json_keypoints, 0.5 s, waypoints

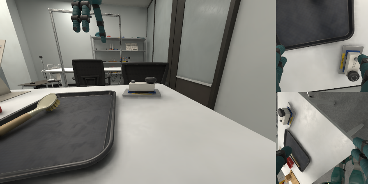R 437 -258 963, 23 60 -77, -27 -72 -64, 109, tips 0 -64 145, 12 63 146, -12 62 147. L 458 298 1004, -1 0 -100, 94 33 -1, 126, tips 0 75 146, 12 -74 147, -12 -74 147. Base. Head 22 17. Camera 178 35 922, 88 36 -30, 38 -93 0
{"right": {"points": [409.5, -329.6, 1054.8, 454.2, -211.3, 1004.0, 419.1, -304.4, 921.1], "thumb": [0.0, -64.1, 145.5], "index": [11.5, 62.7, 146.4], "middle": [-11.5, 62.3, 146.9]}, "left": {"points": [459.1, 298.1, 1124.1, 526.6, 322.4, 1003.3, 388.9, 273.8, 1004.9], "thumb": [0.0, 75.0, 145.7], "index": [11.5, -73.9, 146.8], "middle": [-11.5, -73.8, 146.7]}, "base": [0.0, 0.0, 0.000], "head": [0.389, 0.301]}

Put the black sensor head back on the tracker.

{"done": true}
